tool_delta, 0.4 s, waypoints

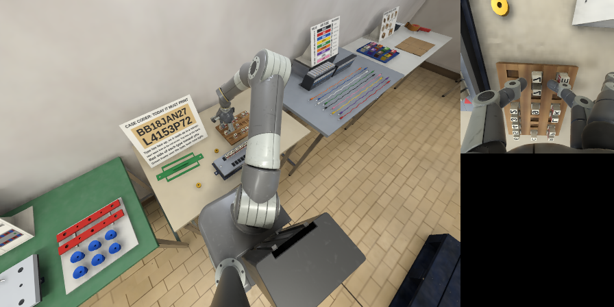R -29 802 697, -1 100 0, -60 0 80, 39, tips 0 -32 175, 30 125 157, 0 30 178, -30 124 157. Base. Camera 872, 0 85 53, 100 0 0

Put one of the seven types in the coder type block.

R503500508499500500490t500508500i500499500m500492500r500500500 B499500500
